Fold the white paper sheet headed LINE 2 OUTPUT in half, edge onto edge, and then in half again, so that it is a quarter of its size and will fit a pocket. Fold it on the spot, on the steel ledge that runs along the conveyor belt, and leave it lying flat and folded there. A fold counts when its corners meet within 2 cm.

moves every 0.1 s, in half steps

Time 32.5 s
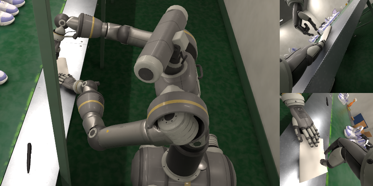C546 R422758543492599514462510408009t513524604i513554605m505537562r492534556l482533550e508723561 L440784520467592520571538441025t546413562i522379581m503371585r486379582l467396571e488742420

R522498518492442514500 Lt499499500
R522498518492440514500 Lt498499501r500501500
R522498518493440516500 Lt499500501r500500499
R520496517493440516500 Lt501500500m500504504
R517496517492444514500 Li502508508
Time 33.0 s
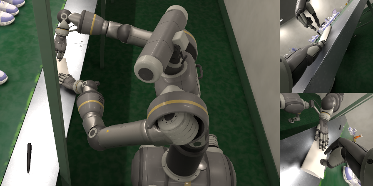C546 R428756548474596497517501401009t513524604i513554605m505537562r492534556l482533550e508722561 L440784520467592520571538441025t546412562i522379581m503371585r486379582l467396571e488742420

R512498511495464509500
hold
R499502501500498500500 Lt501501501
hold
Lt500500501
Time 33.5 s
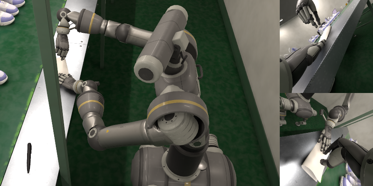C546 R430756549471595490533500406009t513524604i513554605m505537562r492534556l482533550e507722561 L440784520467592520571538441025t548413563i523379581m503371585r485379582l467396571e488742420

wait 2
Lt501500500m500504504
Lt499500500
R499502501 Li501509508
Lm500504505
Lt495498500
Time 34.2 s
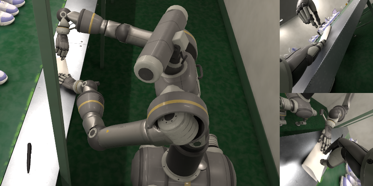C546 R430756549471595490533500406009t513524604i513554605m505537562r492534556l482533550e507722561 L440784520467592520571538441025t547413562i523380581m504371585r485379582l467396571e488742420

Lt497499500i501508509
hold
R501506499 Lt502501500
R513528490500510500500
R525548483500518500500 Lt503501500
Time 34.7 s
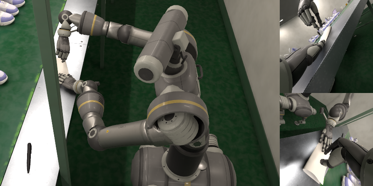C546 R432760547471595491528500404009t513524604i513554605m505537562r492534556l482533550e509723562 L440784520467592521571538441025t546412562i523379581m503371586r485379582l467396571e488742420

R521546490500512500500
R510534498 Li501509508
R504530501
R506530503 Lm501503504
R506528503
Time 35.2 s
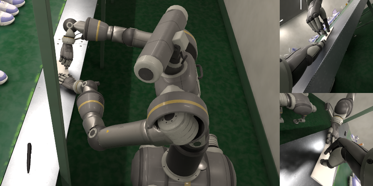C546 R435769547470595492525500403009t513524604i513554605m505537562r492534556l482533550e515728563 L440784520467592520571538441025t547413562i523380581m504371586r485379582l467396571e488742420

R504526501 Lm500503503
R501516501
R501512501
R501488501 Lt499500500
R499464507e497480511
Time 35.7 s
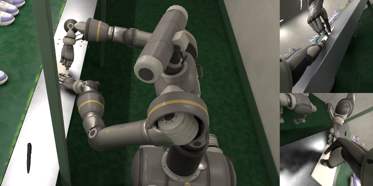C546 R435768547470595492525500403009t512524604i513555605m505537562r492534556l482533550e516728563 L440784520467592521571539441024t547413562i522380582m504372587r485379582l467396571e488742420

R482458530 Li501508508
R471476550 Lm500502502
R479504536 Li500507507
R495520514 Lm500502501
R504526504 Lm500502501
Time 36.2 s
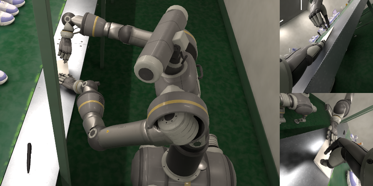C546 R432766555470595492525500403009t512524604i513554605m505537562r492534556l482533550e511724562 L440784520467592521571539441024t546413562i522380582m504372587r485379582l467396571e488742420

R506528503 Lm500502500
R504530501 Lm500501499
R504528501 Li501507507m500499497
R504518501 Lm500501499
R501512501
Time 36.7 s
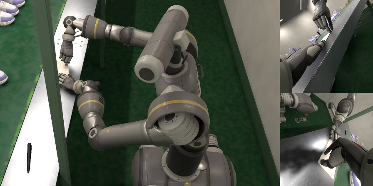C546 R433770555469595492525500403009t511524604i513554605m505537562r492534556l482533550e512726562 L440784520467592520571538441025t546413562i523379581m504372584r485379582l467396571e489742420

R501488501 Li500507508m500500501
R501466501t502501500 Lm500499501
R499466501t501500500
Li500509509m500502503
hold
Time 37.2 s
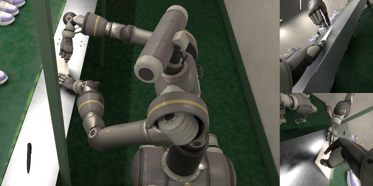C546 R433765555470595492525500403009t513524604i513554605m505537562r492534556l482533550e512724563 L440784520468592520571538441026t546413562i523379580m504370584r485378581l467396571e488742420

Lm500502503
hold
Li499509509
Lm499503503e514518505
Le531532508
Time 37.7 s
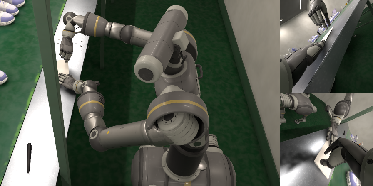C546 R433765555470595492525500403009t513524604i513554605m505537562r492534556l482533550e512725563 L440784520468592520571538440025t546413562i523379581m504371585r485378582l467396571e490743421

L500512497i499509509e537536511
Le538534515
L499512496e536528515
Le521514509
hold
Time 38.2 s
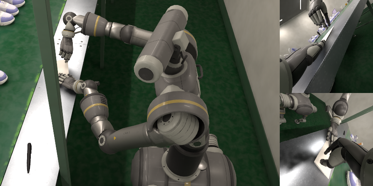C546 R433765555470595492525500403009t513524604i513554605m505537562r492534556l482533550e512724563 L440784520468592520571538440025t546413562i522379581m503371585r485379582l467396571e498751423

Lm500502503
hold
hold
R500498500 L499484496m500502502e476482493
R499494501 L501458493496500496500i500509508m500501501e454464478
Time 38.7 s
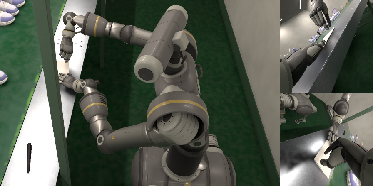C546 R433765555470595492525500403009t513524604i513554605m505537562r492534556l482533550e513724563 L440781520468593519571537440021t546413562i522385588m503373588r485379582l467396571e497750422

L511454474497512497500e444460446
R503498494 L527468451499524499500i501495495m500499498e447462413
R509502464 L531478439500528497500i500492493e461468405
R516504440 L530480443500526497500i500493493m500499499e477476414
R521506429 L522488466499518499500i500496496
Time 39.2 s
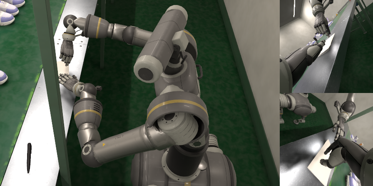C546 R436764546470595493525500403009t513524604i513554605m505537562r492534556l482533550e516726564 L447773507473593524558536427024t546413562i522381582m503371586r485379582l467396571e485741402

R520506425
R518508426e518512504 L500500500
R518508432
R512516459
R504528487
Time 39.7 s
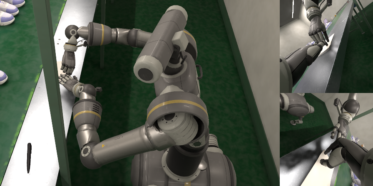C546 R440767530470595492525500403009t513524604i513554605m505537562r492534556l482533550e520730565 L447773506474593524557535426024t546413562i520381583m503371586r485379582l467396571e484740400

R501532499
R500528500 Li503499498
R500518500
R500512500r499500500 Li503497497
R500496500
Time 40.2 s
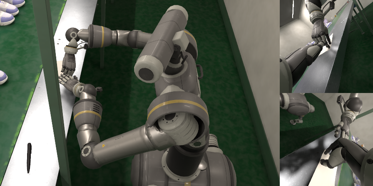C546 R440770530470595492524500403009t512524604i513555605m505537562r492533555l482533550e521731564 L448773506474593525557535426025t546413562i522380582m503371586r485379582l467396571e484740400

R499480504
R491472530t500503500i500497500 Li502500499
R484478554t500508498i501493498m500500498r500501499l500500498 L500500500500500500500
R488504544t500500501i500501500m500500501r501500500l500499500 Li500501500
R496524516t500497501m500500501r500500501 Li499500500
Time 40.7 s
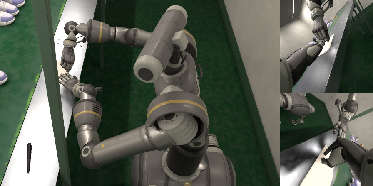C546 R437768539470595492525499403005t513527604i513552605m505537562r492534555l482533550e519729564 L447773507474593525557536426025t546413562i524380581m503371586r485379582l467396571e484741400

R500530503t500496501i499504501m500500501r500500501l500500501
R500526500t500498500
R500516500
hold
Ri500501500
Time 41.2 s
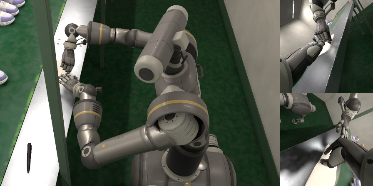C546 R437770539469595492525500403008t512525604i513554605m505537562r492534556l482533550e519730564 L448773507474593525557536426025t546413562i523380581m503371586r485379582l467396571e484740400

hold
hold
Rt501498501i500501501
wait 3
L496500501
Rt502498500
Ri500502500
Rt502497500
R500516500
hold
R500512500i500503501
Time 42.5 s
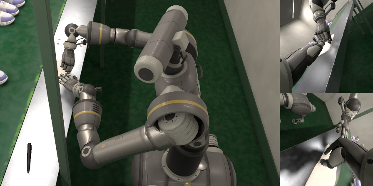C546 R437770539469595492525500403008t512524604i513554605m505537562r492534556l482533550e519730564 L447773507474593525557536426025t546413562i523380581m503371586r485379582l467396571e484740400

R501512499500508497500
R503512494498522493500t502498501
R504510493497532492500
R505510491496536493500
R507512490496536493500t505500501i500504501
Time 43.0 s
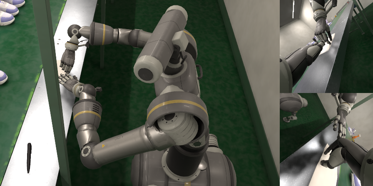C546 R438770538472596496504497400011t510522604i513554605m505537562r492534556l482533550e523731566 L447773507474593525557536426025t546413562i523380581m503371586r485379582l467396571e484740400

R507512490496536490500t506501501
R507512493496536490500t507502501i499503501
R508512491494534492500t509503500
R508512491494534492500t510503500i500498499e524494512 L499502501
R507512490494536492500t511503500
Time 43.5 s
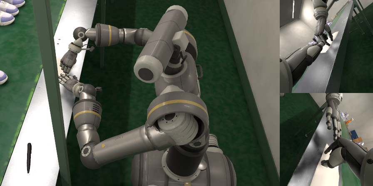C546 R439770536477597501470494405011t509523605i512557606m505537562r492534556l482533550e530730569 L447773507474593525557536426025t546413562i523380581m503371586r485379582l467396571e484740400

R507512490494536492500t511502500
R507512490494536492500t511502500i500499500
R507512490494536492500
R507514490494536492500
R507514490494536492500t507498500
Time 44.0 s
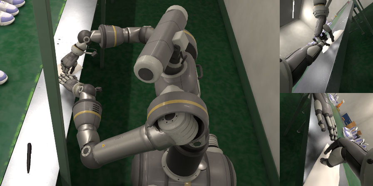C546 R440770534484599504440494420006t514527604i513555605m505537562r492534556l482533550e534728571 L447773507474593525557536426025t546413562i523380581m503371586r485379582l467396571e484740400

R507514490494536492500
R507512490494536492500t506496501
R507512490494536492500t505495501
R507512493496536493500t503495502
R507512493496534493500t502494502
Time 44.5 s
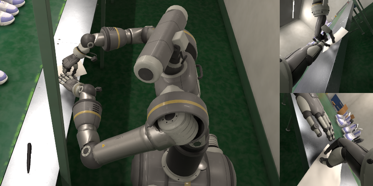C546 R442770532492600504416495445006t517527604i513555605m505537562r492534556l482533550e537729571 L447773507474593525557536426025t546413562i523380581m503371586r485379582l467396571e484740400

R507512490493534493500t501494502
R507512490494536492500t500493502
R508512491496536493500
R507512493496536493500t500494501
R506512494497528494500t500494501
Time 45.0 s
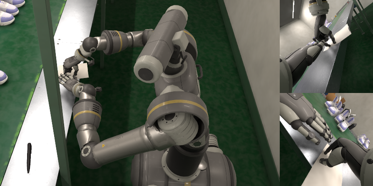C546 R443770530499600500403499476008t515525605i513555605m505537562r492534556l482533550e537732569 L447773507474593525557536426025t546413562i523380581m503371586r485379582l467396571e484740400

R504512496499514496500
R503512497t500495500
hold
R501512499500500500500t500495500
hold
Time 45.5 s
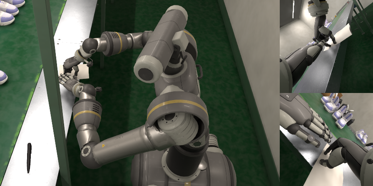C546 R443770530500600500402500482010t514523604i513553605m505537562r492534556l482533550e537734568 L447773507474593525557536426025t546413562i523380581m503371586r485379582l467396571e484740400

Ri499502500
R504494499t499497501
R504462499
R510448507499500507500t500500501
R529468519496502521500t500503499e556450537
R543492527494504530500t500504499e583436544
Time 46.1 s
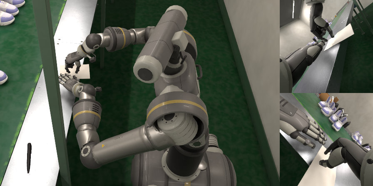C546 R446763531493600499402493483012t513521605i513555605m505537562r492534556l482533550e542727573 L447772507474593525557536426025t546413562i523380581m503371586r485379582l467396571e484740400

R543496527495502531500e584442534
R539498520495500528500e581474514
R537498519493500527500e585512493
R546500527494502533500e604538472
R556500537494502538500e622542457
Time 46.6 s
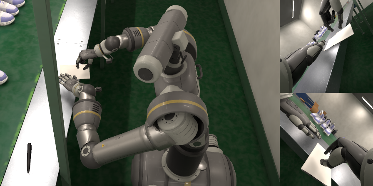C546 R457761538463593494408463485010t513524604i513555605m505537562r492534556l482533550e567724574 L447773507474593525557536426025t546413562i523380581m503371586r485379582l467396571e484740400

R560500541492504543500e622532448
R560500541494504544500e611518448
R547510532494502541500
R524522515492502540500 L499502499
R511530503492502540500
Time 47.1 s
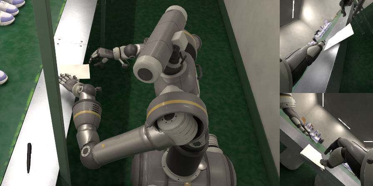C546 R469762546430570490430429490010t513524604i513555605m505537562r492534556l482533550e592731561 L447773507474593525557536426025t546413562i523380581m503371586r485379582l467396571e484741400

R508532500494500541500
R507534501495500540500
R506534500494500538500
R506532500494500538500
R506530500494500538500
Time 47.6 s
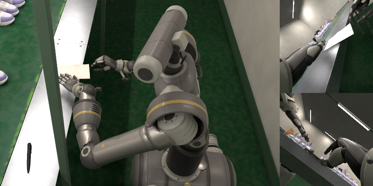C546 R471769546409539487462408495010t513524604i513555605m505537562r492534556l482533550e590744550 L447773507474593525557536426025t546413562i523380581m503371586r485379582l467396571e484741400

R506522500495500528500
R503510500
R500502500
hold
R499500501500500500500t500499500i500501500
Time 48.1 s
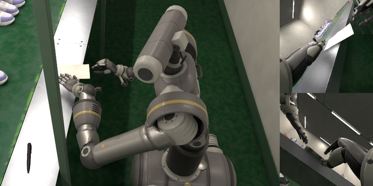C546 R471772546404526487474404497010t513524604i513555605m505537562r492534556l482533550e587749547 L447773507474593525557536426025t546413562i523380581m503371586r485379582l467396571e484740400

R493502496t500497500i500503500 L500514517500498500500
R484504490500498500500 L499534544500496500500
R477504489t500498500 L499534544500496500500
R469504492 L500516520
R467502494 L500502500500498500500
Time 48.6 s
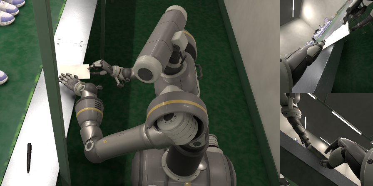C546 R465772544404526486474403496014t513521604i513558605m505537562r492534556l482533550e583751547 L447778514474593524559536427025t546413562i523380581m503371586r485379582l467396571e487744408

R467502494
R476502496
L500500500
hold
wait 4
L501500501
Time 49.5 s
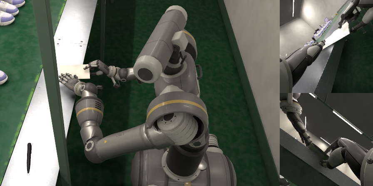C546 R461773544405526486474404496014t513521604i513558605m505537562r492534556l482533550e579753547 L447778514473593524559535428025t546413562i523380581m503371586r485379582l467396571e487744408

R501500499
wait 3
Rt500504500i500497500
Rt500505500i500496500
Ri500496500
Rt500504500i500496500
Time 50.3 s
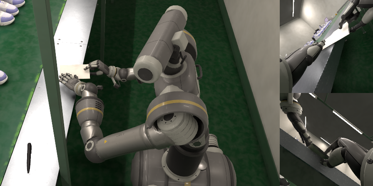C546 R461773544405526486474404496008t513525604i513555605m505537562r492534556l482533550e579753547 L447778514473593524559535428025t546413562i523380581m503371586r485379582l467396571e487744408

Rt500504500i501496500
Ri501496500
Rt500504500i501496500
Rt500504500i500496500
Rt500504500i500496500
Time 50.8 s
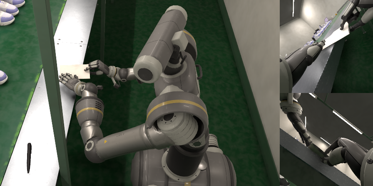C546 R461773544405526486474404496000t513530604i514549605m505537562r492534556l482533550e579753547 L447778514473593524559535428025t546413562i523380581m503371586r485379582l467396571e487744408

Rt500504500i500496500
Rt499504500i500495500
Rt500504500i501495500
Rt500505500i501494499
Rt500506500i501493498
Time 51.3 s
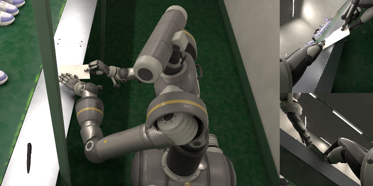C546 R461773544405526486474404496000t513534605i514545606m505537562r492534556l482533550e579753547 L447778514473593524559535428025t546413562i523380581m503371586r485379582l467396571e487744408

Rt500507499
Rt500507498i501493498m500500499r500500499l501500499
Rt501509497i502491497m500500498r500500498l501500498
Rm500500497
Rr500500498l500500498
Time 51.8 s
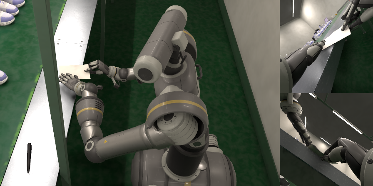C546 R461773544405526486474404496000t513534606i515544606m505537560r492534554l482533549e579753547 L447778514473593524559535428025t546413562i523380581m503371586r485379582l467396571e487744408

Rm500500498r500501498
hold
L506510497500494500500
Rl500501499 L513524493500486500500
L513532493500486500500
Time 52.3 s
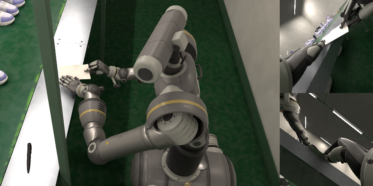C546 R461773544405526486474404496000t513534606i515544606m505537559r492535552l482533547e579753547 L449782513472593522564535432025t546413562i523380581m503371586r485379582l467396571e490746409

L506532497e516512504
L500522500
L500514500
Li499502503r500501501
Lm501503503
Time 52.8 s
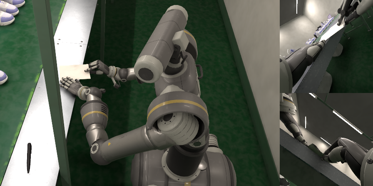C546 R461773543405526486474404496000t513534606i515544606m505537559r492535552l482534547e579753547 L449785513471593523564537433028t546413562i522377578m503368582r485378581l467396571e492748409

Lt502500500i500504505m501504504r500500501
R499498501501500499500t500512497i501489496m500500499r500500499 Lt501500500m501505505
R497494500504500490500t500514496i501487495m500500498r500500498l500500498 Li500505506r500501502
R496490499507500484500i501486495m500500497 Li500505506m501505506r500501501
R496486499507500484500t501514495r500500498 L500508497i500506506r500502503
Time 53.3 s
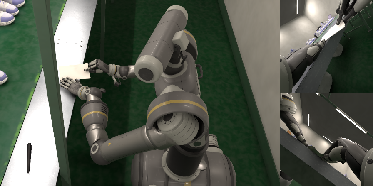C546 R461771543407534487466406493000t512534606i514544606m505537556r492535550l482534545e581751548 L449784513470593523564537433026t547413562i522378579m503370583r485378582l467396571e492748409

R494484500507500479500m500500498r500500498l500501498 Li500506506m501506506r500503504
R493478499508500472500m500500498 Li500506506m501506506r500501500
R491474497508500466500r500501498 Lm501506506r500503503
R490472499509500464500m500501498 Li500506506m501505506r500500499
R487472499509500464500l500500499 Lm501505506r500499498
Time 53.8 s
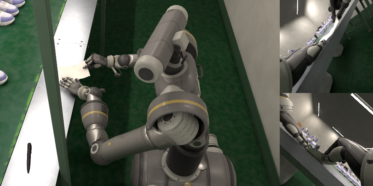C546 R459766543421561491440421486000t511533606i514543605m505537553r492536548l482535543e583743556 L449784513470592523564538433025t547413562i522379581m503371585r485380584l467396571e492748409

R484474496508500463500 Li500505506m501505506r500499497
R482476496508500463500 Li500505506r500499497
R480478498509500464500 Lr500499497
R479480496509500464500 Lr500499496
R477480495508500463500 Li500506506m502506506
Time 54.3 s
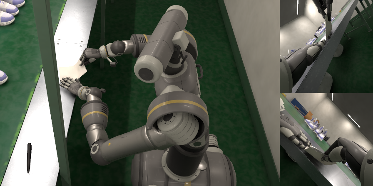C546 R455760542447585496417447481000t511534606i514543605m505538553r492536547l481535543e574732568 L449784513470592524564538433025t547413562i522379581m503371585r485379582l467396571e492749409

R479484496506500470500 Li500506507r500499497
R487494499504500484500 Lm502506507r500500501
hold
hold
Lr500500501
